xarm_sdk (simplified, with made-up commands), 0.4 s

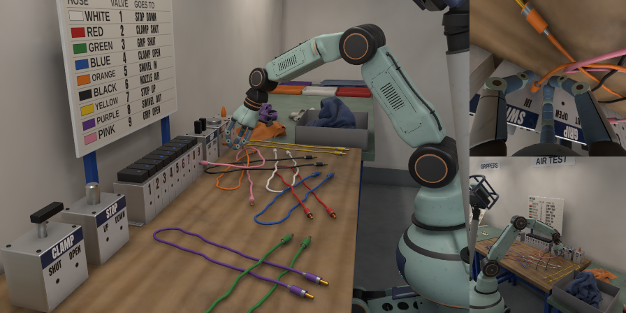R 600 -171 48, 42 0 -91, 1 100 1, 20, tips 0 -33 147, 10 6 147, -8 5 147. Base. Camera 179 1203 461, 28 -91 -30, -96 -29 -1
arm.set_servo_cartesian([600.3, -171.1, 48.3, 179.6, 25.0, 179.4])
arm.set_gripper_position(117)
arm.move_thumb(0.0, -32.5, 146.9)
arm.move_index(9.5, 5.9, 146.9)
arm.move_middle(-8.0, 5.1, 146.9)
base.move(0.0, 0.0, 0.0)

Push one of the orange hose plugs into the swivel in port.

arm.set_servo_cartesian([600.1, -173.8, 48.3, 179.6, 25.0, 179.4])
arm.set_gripper_position(72)
arm.move_thumb(0.0, -21.9, 146.9)
arm.move_index(8.6, 5.0, 146.9)
arm.move_middle(-8.1, 5.1, 147.1)
